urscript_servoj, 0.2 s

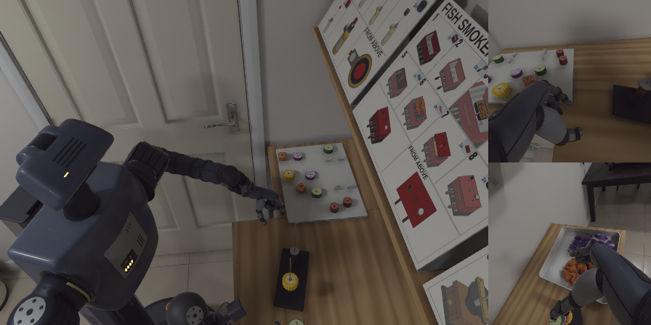R joints 95 48 -79 128 -125 96 -21, 540 -148 1177, 57 51 -64, 44 -85 -28, 96, tips 15 -12 123, 21 106 124, 4 106 125, -13 107 122, -28 104 102. L joints -35 39 20 134 27 -59 67, 390 359 901, 30 -38 -87, -77 -64 2, 29, tips 15 -17 125, 15 -77 125, 6 -44 74, -10 -40 66, -21 -39 59. Torso joints 740. Base. Camera 594 -372 1967, -25 65 -72, 96 28 -8
servoj([1.6633, 0.8414, -1.3796, 2.2255, -2.1857, 1.6684, -0.3589]) # right
rq_move(0) # right
set_thumb([0.015, -0.012, 0.123]) # right
set_index([0.021, 0.106, 0.124]) # right
set_middle([0.004, 0.106, 0.125]) # right
set_ring([-0.013, 0.107, 0.122]) # right
set_little([-0.028, 0.104, 0.102]) # right
servoj([-0.6041, 0.6782, 0.3547, 2.3354, 0.4701, -1.0303, 1.1764]) # left
rq_move(179) # left
set_thumb([0.015, -0.017, 0.125]) # left
set_index([0.015, -0.077, 0.125]) # left
set_middle([0.006, -0.044, 0.074]) # left
set_ring([-0.010, -0.040, 0.066]) # left
set_little([-0.021, -0.039, 0.059]) # left
set_torso([0.740])
set_base([0.000, 0.000, 0.0000])

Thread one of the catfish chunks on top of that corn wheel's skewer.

servoj([1.6637, 0.8400, -1.3799, 2.2244, -2.1856, 1.6690, -0.3589]) # right
servoj([-0.5507, 0.7319, 0.3935, 2.2906, 0.4341, -1.1681, 1.2334]) # left
rq_move(170) # left
set_thumb([0.015, -0.014, 0.124]) # left
set_index([0.015, -0.079, 0.125]) # left
set_middle([0.006, -0.043, 0.075]) # left
set_ring([-0.010, -0.040, 0.067]) # left
set_base([0.000, 0.000, 0.0003])
